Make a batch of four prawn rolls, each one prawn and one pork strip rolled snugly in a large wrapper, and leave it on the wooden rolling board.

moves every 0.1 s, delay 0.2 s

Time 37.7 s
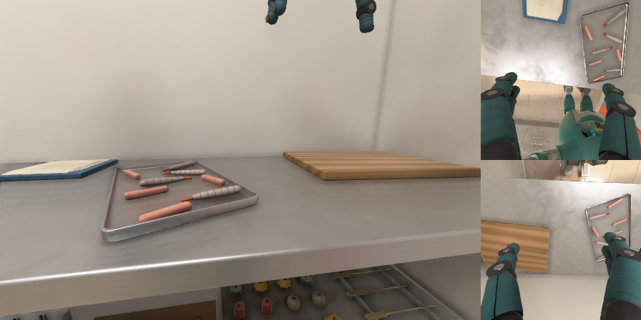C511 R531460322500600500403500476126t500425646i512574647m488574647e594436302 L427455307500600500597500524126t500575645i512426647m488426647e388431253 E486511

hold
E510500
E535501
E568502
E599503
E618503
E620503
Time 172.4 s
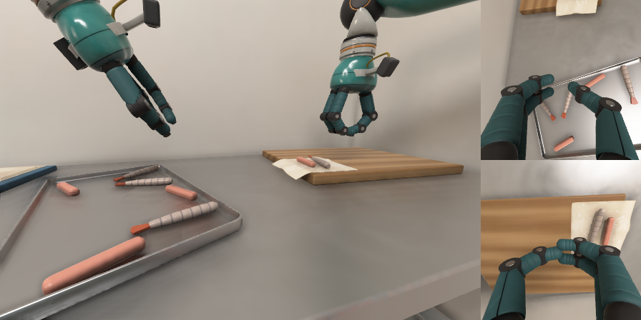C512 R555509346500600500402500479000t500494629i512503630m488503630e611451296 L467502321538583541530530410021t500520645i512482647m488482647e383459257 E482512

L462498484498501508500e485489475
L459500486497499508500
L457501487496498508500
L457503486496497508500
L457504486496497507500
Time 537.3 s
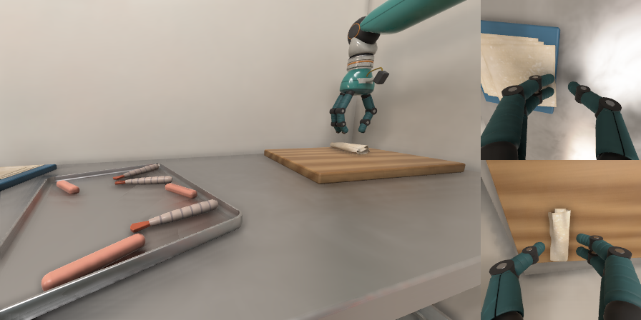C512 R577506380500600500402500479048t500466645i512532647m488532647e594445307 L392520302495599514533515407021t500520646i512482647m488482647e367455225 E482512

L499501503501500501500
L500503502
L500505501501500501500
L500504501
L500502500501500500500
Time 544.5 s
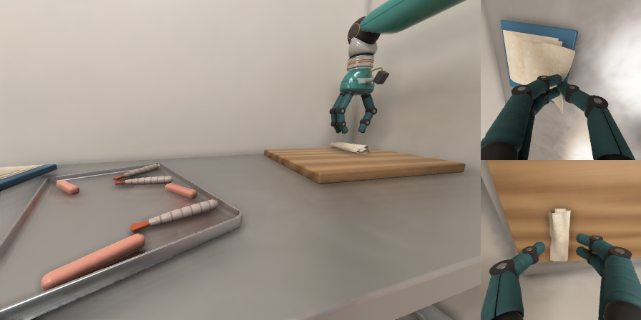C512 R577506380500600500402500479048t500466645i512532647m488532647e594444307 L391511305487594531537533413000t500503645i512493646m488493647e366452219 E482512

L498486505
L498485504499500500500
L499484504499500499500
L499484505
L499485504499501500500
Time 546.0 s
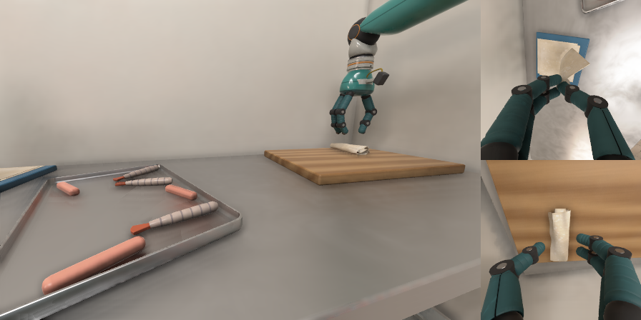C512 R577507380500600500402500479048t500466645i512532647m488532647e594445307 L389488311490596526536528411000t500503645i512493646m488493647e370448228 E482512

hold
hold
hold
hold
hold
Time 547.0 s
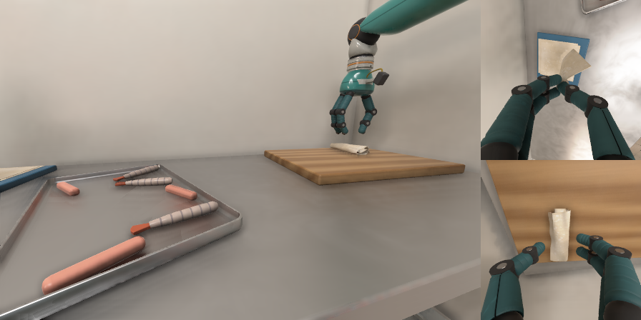C512 R577507380500600500402500479048t500466645i512532647m488532647e594445307 L389487311490596526536528411000t500503645i512493646m488493647e370448228 E482512

hold
hold
hold
hold
hold
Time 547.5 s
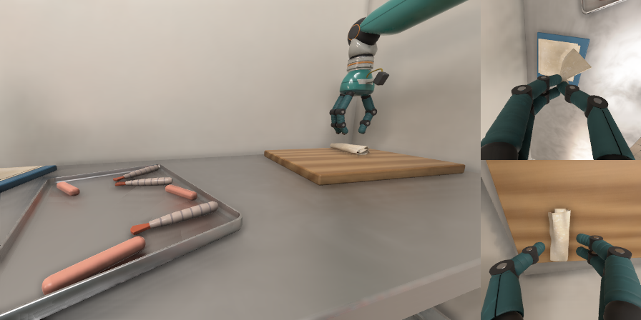C512 R577507380500600500402500479048t500466645i512532647m488532647e594445307 L389487311490596526536528411000t500503645i512493646m488493647e370448228 E482512

hold
hold
hold
L506500502500504500500
L512500505501507500500
L519499506501511501500e503496506
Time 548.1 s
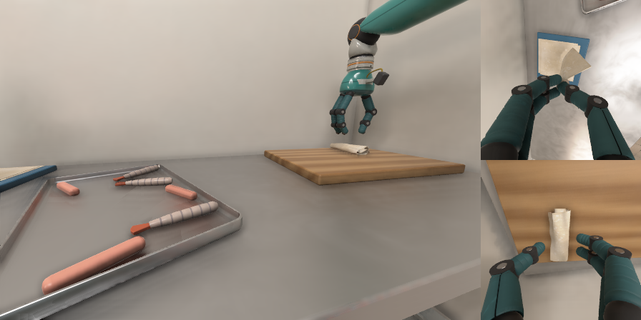C512 R577507380500600500402500479048t500466645i512532647m488532647e594445307 L389487311490596526536528411000t500503645i512493646m488493647e370448228 E482512

L525497507501514501500
L527497508501515500500
L526499509502515500500
L528498509502515500500
L529497508502515500500
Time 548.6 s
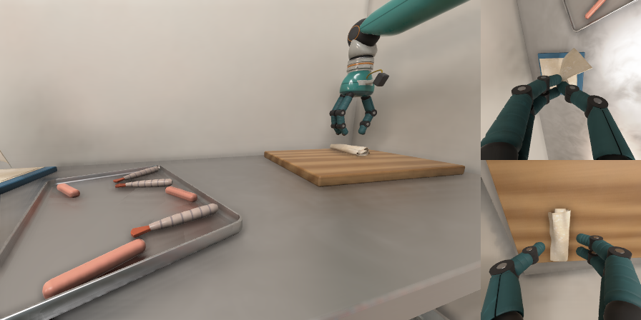C512 R577507380500600500402500479048t500466645i512532647m488532647e594445307 L402487315496595530513530405000t500503645i512493646m488493647e372447233 E482512

L530498507502515500500
L532500506502515499500
L533501508502515499500e508499514
L533500509502515500500
L533498509502514500500
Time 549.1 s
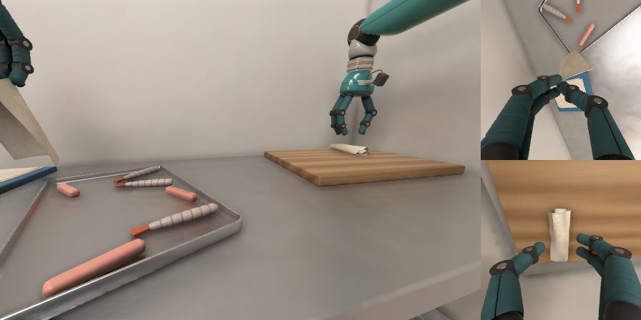C512 R577507380500600500402500479048t500466645i512532647m488532647e594445307 L417486319504594533488533406000t500503645i512493646m488493647e374448239 E482512

L533497508503514499500
L533500507502513498500
L533501507502513498500
L533500507503513499500
L533500507503513499500e512501516
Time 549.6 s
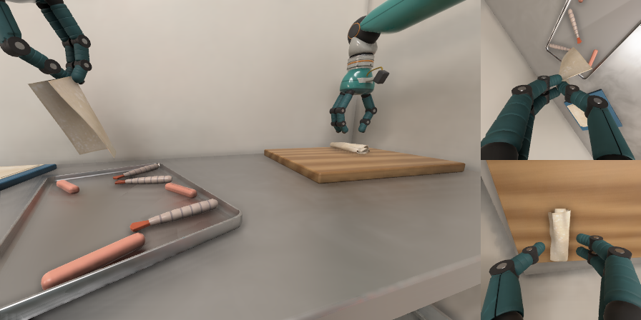C512 R577506380500600500402500479048t500466645i512532647m488532647e594444307 L438484324516593534462538415000t500503645i512494646m488493647e381448251 E482512

L533500506502513498500
L533500505502513498500
L534500505502512498500
L535499506503511498500
L534499506503511498500e517499516
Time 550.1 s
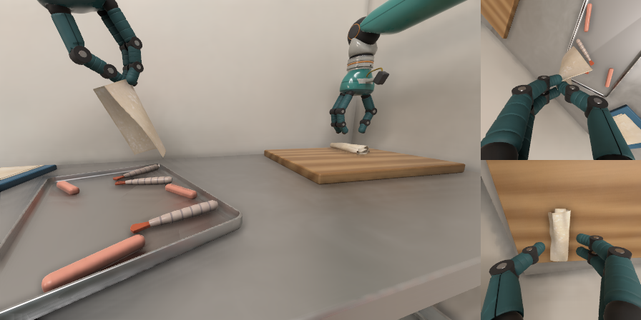C512 R577506380500600500402500479048t500466645i512532647m488532647e594445307 L457484328527591533443542429000t500503645i512494646m488493647e389450260 E482512

L533500505502511498500
L531500505502511498500
L531501506502510498500
L532498507502510498500
L533499506502509498500
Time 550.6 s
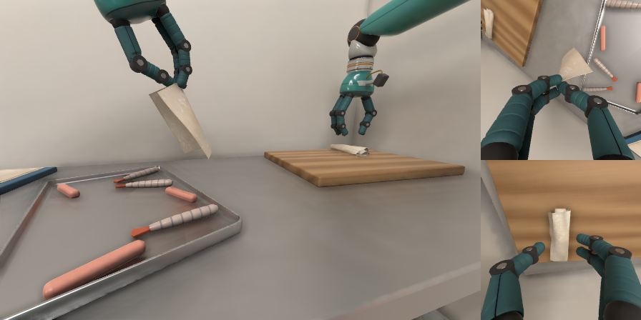C512 R577508380500600500402500479048t500466645i512532647m488532647e593445307 L476485330536588530431547444000t500503645i512494646m488493647e399452269 E482512

L533500505502508497500
L533499505502508497500
L534499506501508498500e524499512
L534499507501508498500
L533500507501507498500
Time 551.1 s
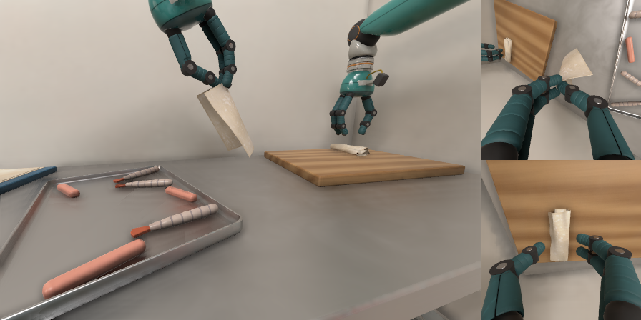C512 R577507380500600500402500479048t500466645i512532647m488532647e594446307 L494485334545586525425552458000t500503645i512494646m488493647e411453276 E482512

L532500507502507497500
L532503507502507497500
L533503508501507497500
L533503508501506497500
L533503507501506498500e530501505
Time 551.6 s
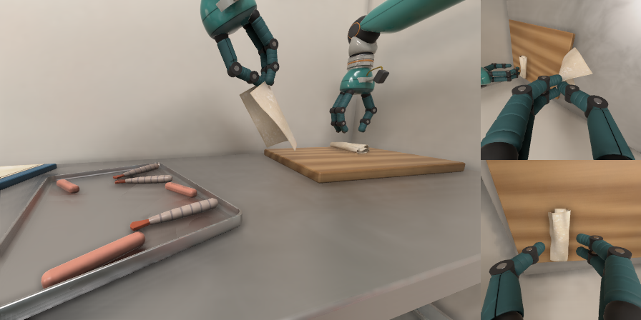C512 R577506380500600500402500479048t500466645i512532647m488532647e594444307 L513484338552583520423556470000t500503645i512494646m488493647e427455283 E482512

L532504506501506498500
L531505505502505497500
L531506506501504497500
L532504506501504498500
L527504505501503498500
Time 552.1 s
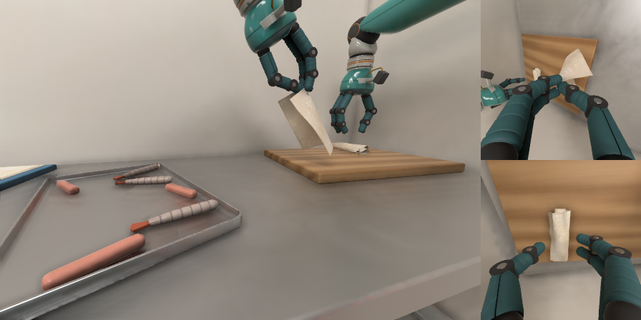C512 R577506380500600500402500479048t500466645i512532647m488532647e594445307 L529486341557580516422559479000t500503645i512494646m488493647e440457285 E482512

L520504503501502498500
L510502502
hold
hold
hold
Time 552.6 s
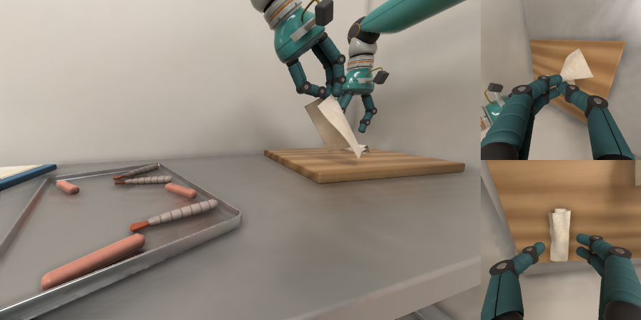C512 R577506380500600500402500479048t500466645i512532647m488532647e594445307 L542488343560579513423562484000t500503645i512494646m488493647e454459284 E482512

L500500500
hold
hold
hold
hold
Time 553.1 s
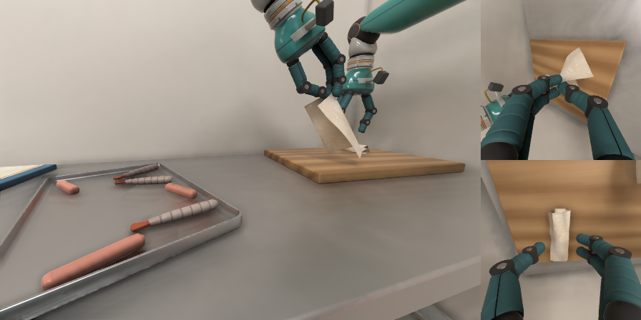C512 R577506380500600500402500479048t500466645i512532647m488532647e594445307 L542488343561578514423562484000t500503645i512494646m488493647e454459284 E482512

hold
hold
hold
hold
L501503501500500501500
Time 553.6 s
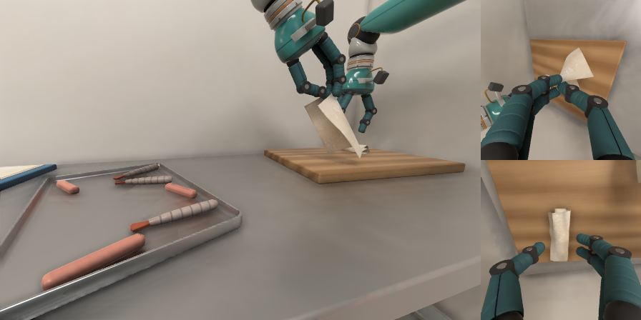C512 R577506380500600500402500479048t500466645i512532647m488532647e594445307 L542488343561578514423562484000t500503645i512494646m488493647e454459284 E482512

L501505502
L502508502499501502500
L501511502499500503500
L499512502499500503500
L496511502499500503500
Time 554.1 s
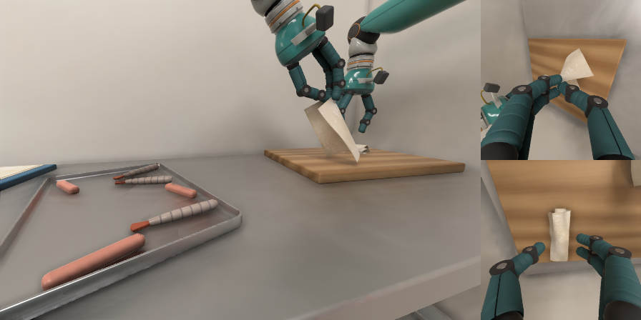C512 R577506380500600500402500479048t500466645i512532647m488532647e594445307 L542491344559580513422560483000t500503645i512494646m488493647e457459284 E482512

L494510500500500503500
L492509500500500503500
L491508499499500502500
L491509499499500502500e492500501
L491509499500500503500
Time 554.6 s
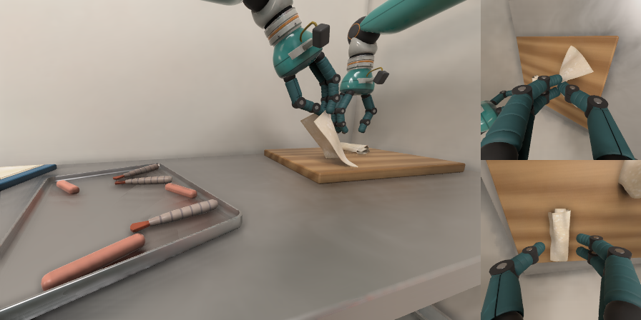C512 R577506380500600500402500479048t500466645i512532647m488532647e594445307 L539496344554583512419556483000t500503645i512494646m488493647e456461284 E482512

L492509499500500503500
L493510498499500503500
L494510498499500503500
L495511498499500503500
L495511498499500504500
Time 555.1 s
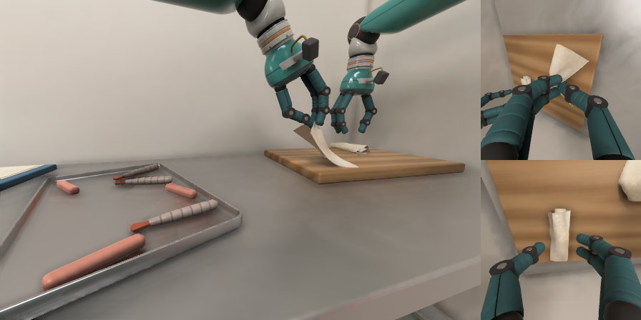C512 R577506380500600500402500479048t500466645i512532647m488532647e594445307 L535502343550586511416551482000t500503645i512494646m488493647e453462285 E482512

L495511498499500504500
L495511499499500503500
L496509499499500502500
L498506500500500502500
L499503500
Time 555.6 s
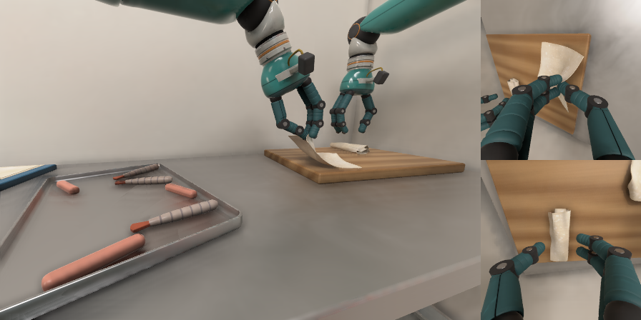C512 R577506380500600500402500479048t500466645i512532647m488532647e594445307 L532508342544589509413545481000t500503645i512494646m488493647e452464285 E482512

hold
hold
hold
L499501499
L497503499
L494505499500500499500
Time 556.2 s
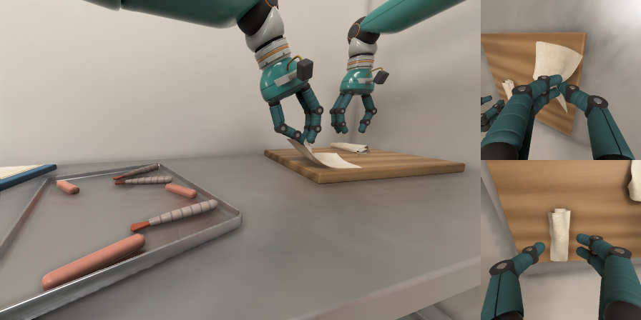C512 R577506380500600500402500479048t500466645i512532647m488532647e594445307 L531509342543590510412544481000t500503645i512494646m488493647e452464285 E482512

L491506498
L491507497500500498500
L493508497
L494509497500500498500
L495509498501500498500
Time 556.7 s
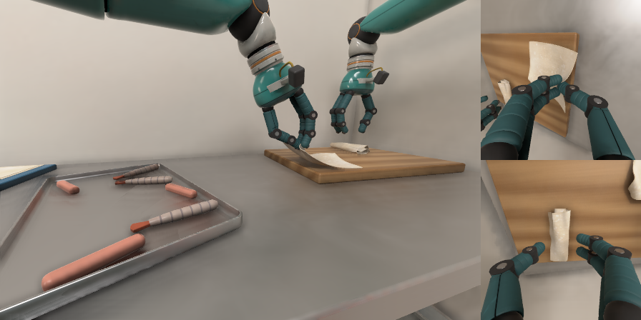C512 R577506380500600500402500479048t500466645i512532647m488532647e594445307 L528512341545589510413546481000t500503645i512494646m488493647e445467286 E482512

L496510499501500498500
L497510500500500498500
L498509500500500498500
L499506500
hold
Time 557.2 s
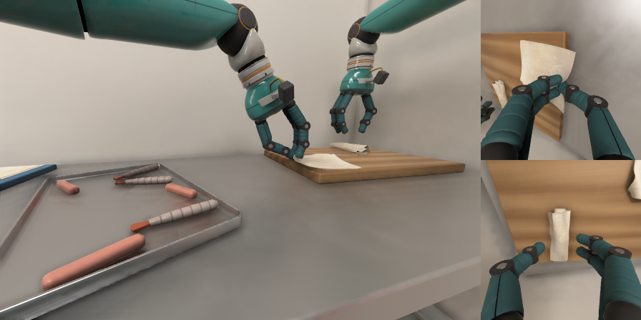C512 R577506380500600500402500479048t500466645i512532647m488532647e594445307 L525518340548587511415549481000t500503645i512494646m488493647e440472285 E482512

L500501500
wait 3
Lt500500499i500500499m500501498
Lt500509500i500493500m500494499
Lt500515501i500488501m500490500
Lt500515501i500488501m500489501
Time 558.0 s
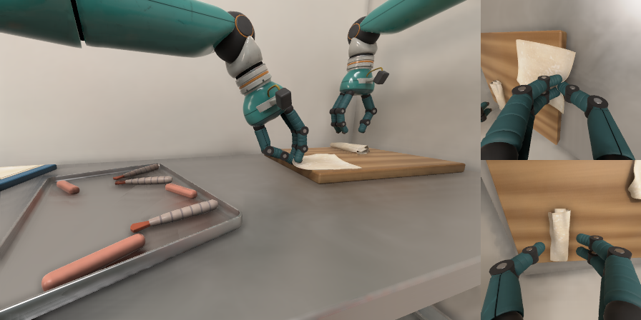C512 R577506380500600500402500479048t500466645i512532647m488532647e594445307 L525519340549587511415550482000t500504644i512493646m488492646e440472285 E482512

Lm500493501
Lt500504500i500497500
hold
hold
hold
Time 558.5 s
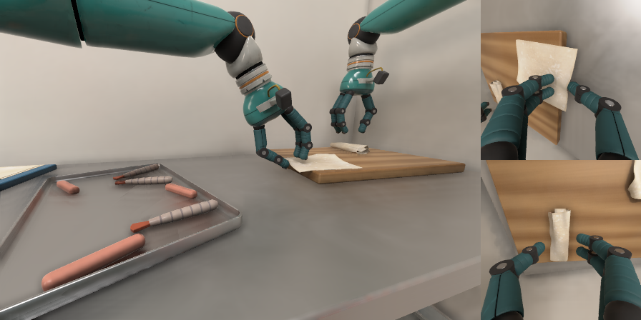C512 R577506380500600500402500479048t500466645i512532647m488532647e594445307 L525519340549587511415550482021t500519645i512481647m488482647e440472285 E482512

hold
L499498500
L499496500
L499492500e500491500
L498487499500500502500
L494482499499500504500
L491479498499500504500
L488472498499500504500
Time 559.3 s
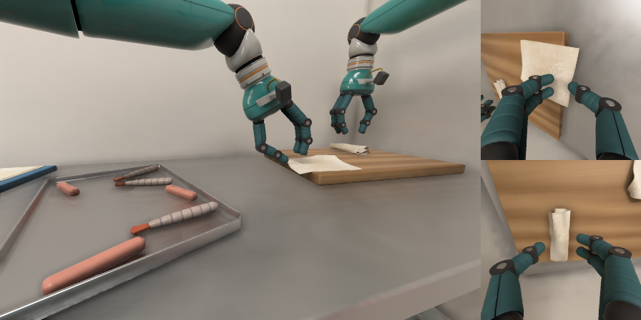C512 R577507380500600500402500479048t500466645i512532647m488532647e594445307 L524515340547588511414548482021t500519645i512481647m488482647e440468285 E482512

L485472497499500504500
L490482498
hold
hold
hold
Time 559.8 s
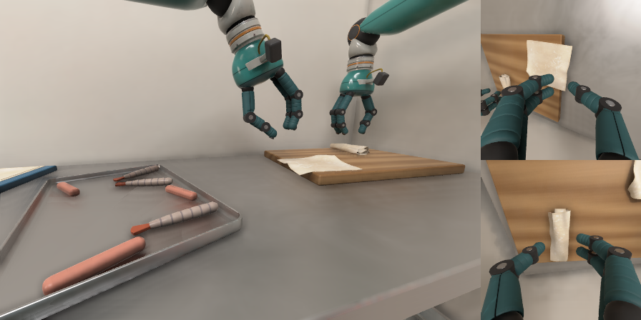C512 R577507380500600500402500479048t500466645i512532647m488532647e594445307 L518503339542590510412543481021t500520645i512481647m488482647e438461285 E482512

L492498497500497501500
L482495494500494501500
L470490494499490501500e469490494
L462487493499487502500
L459486491499486502500
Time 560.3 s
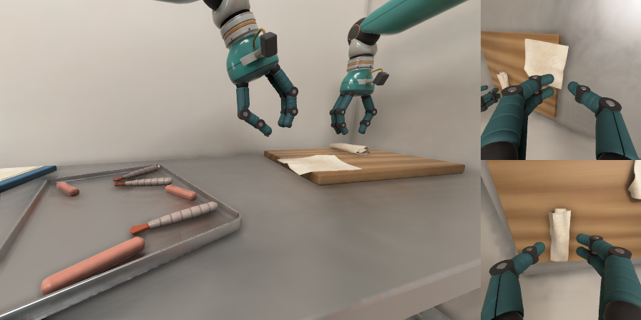C512 R577507380500600500402500479048t500466645i512532647m488532647e593445307 L513502337540591512413542475021t500520645i512481647m488482647e430459283 E482512

R499500500 L459487489499486501500
R496499500 L458489487499486501500e462489484
R492498498500499500500 L457492486498486502500
R490498495500498500500 L457496485498485502500
R489497493500498500500 L458498484499485502500
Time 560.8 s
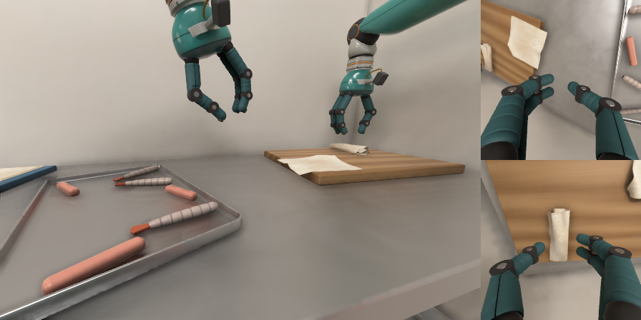C512 R576507380500600500402500479048t500466645i512532647m488532647e593445307 L490495332533592521422539452021t500520645i512481647m488482647e409453275 E482512

R489498492500498500500 L459501485498485502500e469493478
R489498491500498500500 L459501486498485501500
R489498491499498500500 L459500486498485501500
R489499491499497500500 L458499485498485502500
R489499491500497500500 L458498485498485501500
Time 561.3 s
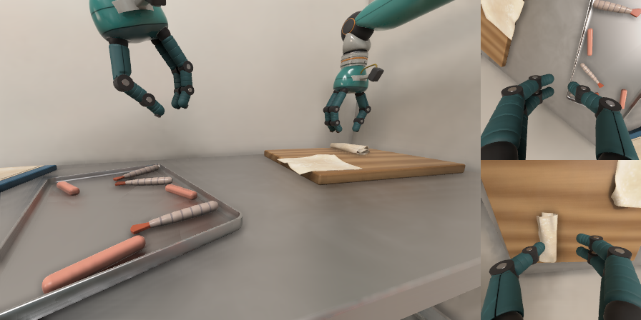C512 R570505376500600500403500475048t500466645i512532647m488532647e595443305 L466494324524593527438536430021t500520645i512481647m488482647e391450263 E482512

R489499491 L457500485498484501500e476495471
R488500491500498500500 L459501485498484501500
R489501491500497500500 L461500486498485501500
R490502490 L462500486497485501500
R489501490500498501500 L462499485497484501500
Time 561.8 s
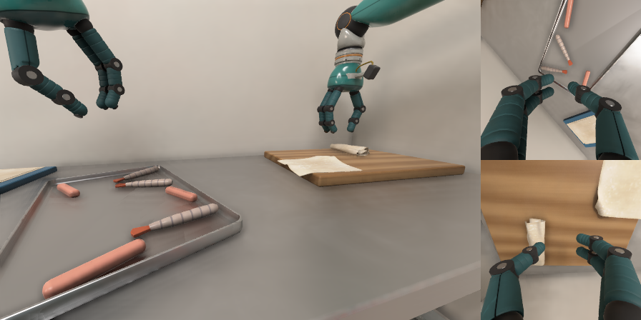C512 R564505371500600500404500470048t500466645i512532647m488532647e597442304 L443495315513594530462533414021t500520645i512481647m488482647e379449247 E482512

R489502490500497500500 L462501486497484501500
R489502490 L462504487498484501500
R490502489500498500500 L463508487498484501500e490498474
R491503488499497501500e502497497 L463511486497485500500
R491503489 L464512486497485500500
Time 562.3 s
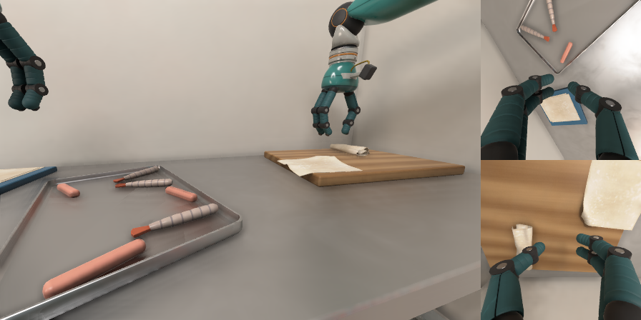C512 R558506365500600500406500467048t500466645i512532647m488532647e599442303 L421496308503596528489528405021t500520645i512481647m488482647e371449233 E482512

R490503490500498500500 L464514487497484500500
R493505492 L464518488497484500500
R495502495500499500500 L466517491497485500500
L473514493498488500500
L481509494499491500500
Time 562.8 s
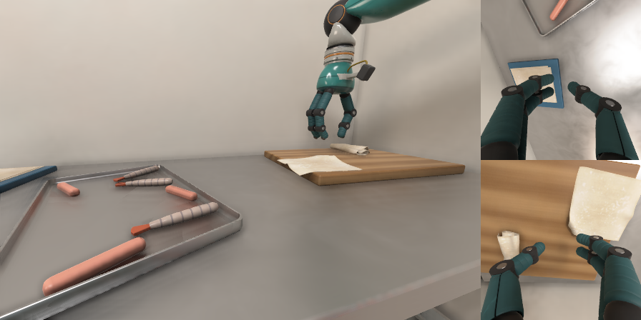C512 R553508360500600500407500463048t500466645i512532647m488532647e599440302 L401504300496597523518523404021t500520645i512481647m488482647e367450221 E482512

L490505497499495500500
R500500499 L497502499
hold
hold
hold
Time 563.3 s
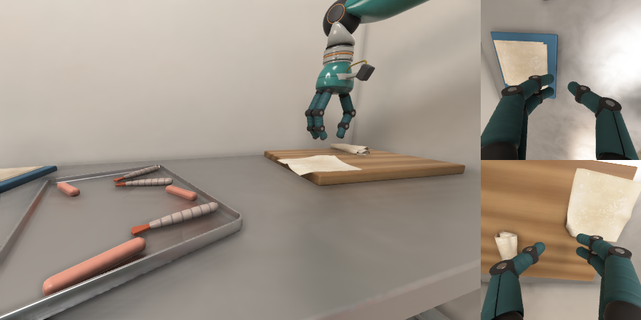C512 R553508359500600500407500463048t500466645i512532647m488532647e599440302 L394507298494598520529521407021t500520645i512481647m488482647e367451218 E482512

Rt500494502i500507502m500506502
Rt500484504i500519503m500519503
Rt500468503i500533502m500533502
Rt500465499i500534499m500534499
Ri500522497m500523497
Rt500486496i500513497m500513497
hold
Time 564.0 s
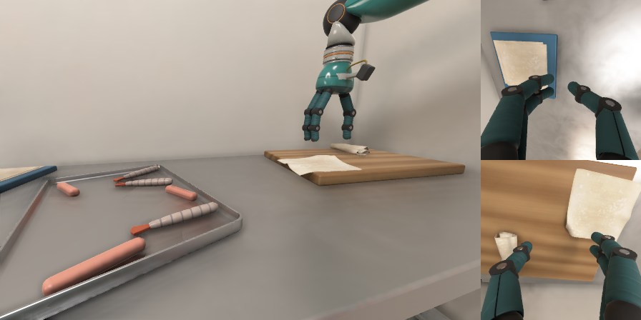C512 R553508359500600500407500463115t500433648i512566649m488566649e599440302 L394507298494598520529521406021t500520645i512481647m488482647e367451218 E482512

hold
R493498496500499500500t500504499i500496499m500497499
R485495491500497500500t500512500i500488500m500488500
R478491487500496500500t500512500
R472489483500495500500t500511500i500489500m500489500
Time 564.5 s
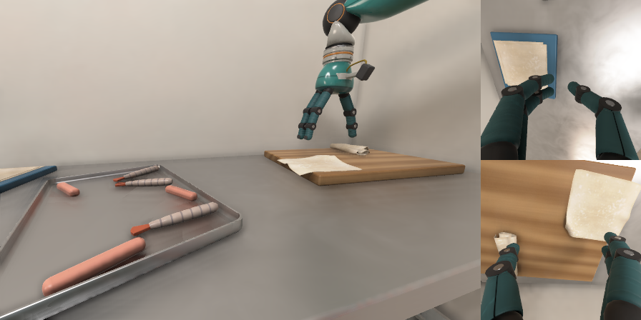C512 R552508359500600500407500462126t500426646i512573647m488573647e599440302 L394507298494598520529521406021t500520645i512481647m488482647e367451218 E482512

R469488480500494500500t500507500i500489500m500490500e490490501
R470489480500494500500t500506500i500489500m500490500
R469491480500494500500t500505500i500489500m500490500
R467492479500494500500t500506500i500489499m500490500
R468493479499494500500t500507500i500489495m500489497e484490504
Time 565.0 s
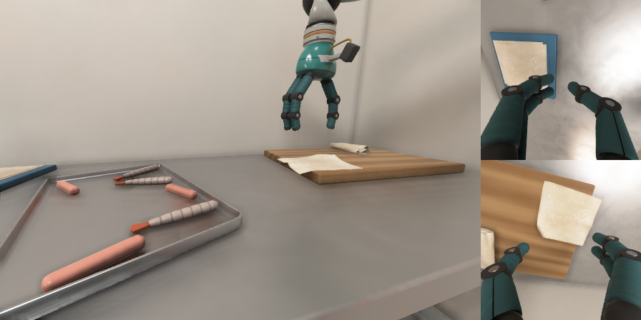C512 R537502349500600500412500453096t500442646i512554647m488555647e595435303 L394507298494598520529521406021t500520645i512481647m488482647e367451219 E482512

R468494479499493501500t500508500i500488490m500489493
R468496481500493501500t500508499i500487485m500488487
R469498482500493500500t500508496i500489488m500489486
R469500481500493500500t500509493i500490493m500490490e478493505
R470502480500493500500t500509489i500490497m500490495
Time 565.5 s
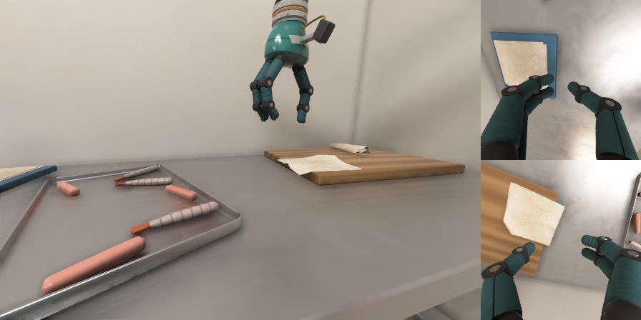C512 R517498337500600500419500441064t500453646i512533635m488536638e583431306 L394507298494598520529521406021t500520645i512481647m488482647e367451218 E482512

R470502480500493500500t500512487i500494500m500490499
R469503479499493501500t500510490i500495500m500495500
R468503479499493501500t500508494i500495500m500495500e474495504
R468503479500493500500t500506498m500496500
R467502479500492500500t500505500
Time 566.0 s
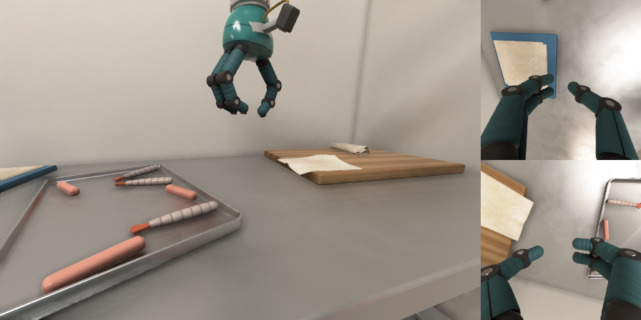C512 R500499326500600500428500431036t500469630i512523631m488523631e570428309 L394507298494598520529521406021t500520645i512481647m488482647e367450218 E482512

R467503479500491500500t500506501
R469505481500491501500t500504500e471499500
R472508482500491501500t500506498i500496498m500497498
R480512486500493500500t500500499i500499500m500499500
R488513492500495500500t500504499i500497499m500496499
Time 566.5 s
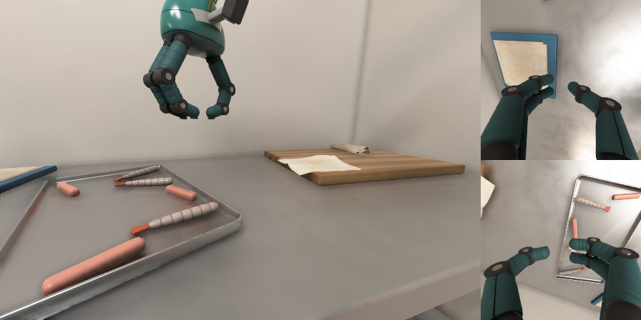C512 R482502315500600500440500420025t500477630i512519630m488519631e553428310 L394507298494598520529521406021t500520645i512481647m488482647e367451218 E482512

R495509496t500501501i500502501m500501501
R498503499
R500500500
hold
Rt500500501
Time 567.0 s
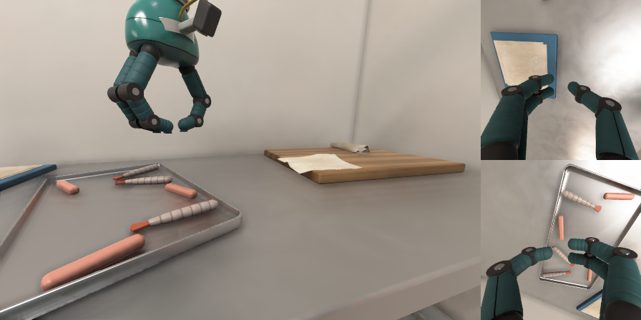C512 R477505311500600500445500417021t500480629i512518630m488518630e549429310 L394506298494598520529521406021t500520645i512481647m488482647e367451218 E482512

Rt500494507i500506506m500507506
Rt500479514i500523515m500523515
Rt500458517i500542517m500543517
Rt500454510i500547510m500547510
Rt500468503i500534502
Rt500482498i500517498m500517498
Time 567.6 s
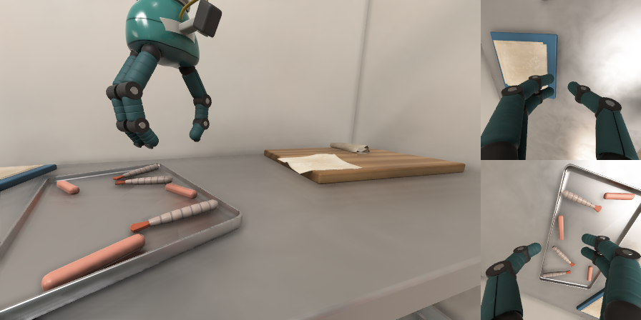C512 R477505311500600500445500417080t500451647i512548648m488549648e550429311 L394506298494598520529521406021t500520645i512481647m488482647e367451219 E482512

Rt500493498m500506498
Ri500502499
Rt500503499i500497499m500497499
R499503498t500512500i500489500m500488500
R499506495500501500500t500512500i500488500
R499507494t500511500i500488500m500489500
